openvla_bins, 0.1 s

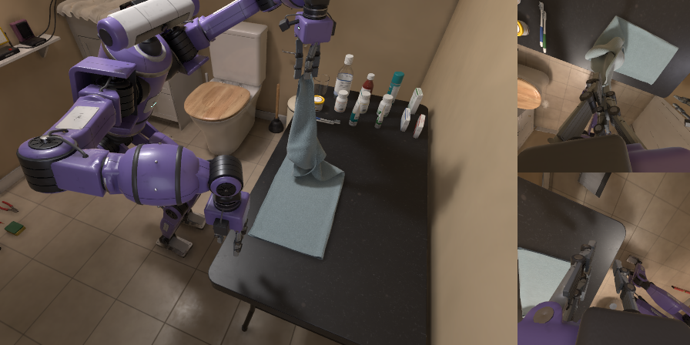R -78 177 783, -4 69 73, -97 -19 13, 40. L 148 -306 899, -1 69 72, 21 71 -67, 0. Camera 833, 0 -69 -72

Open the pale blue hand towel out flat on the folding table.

138 119 140 128 133 133 79 131 122 133 128 119 119 7
